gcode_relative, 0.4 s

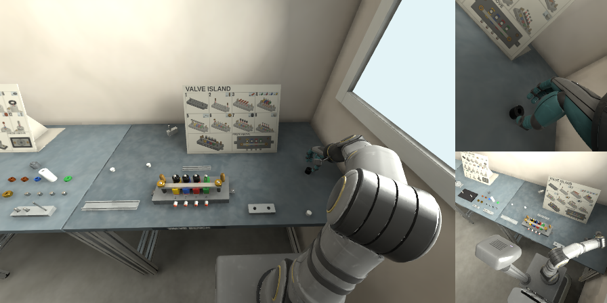R 454 -195 49, 1 0 -100, 100 -1 1, 39, tips 13 14 104, 18 65 106, 3 65 105. Base. Camera 21 156 550, 72 -2 -69, -3 -100 0

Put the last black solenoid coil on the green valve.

G91 G1 X-0.3 Y0.6 Z-18.1 A0.0 B0.0 C0.0 S39.4
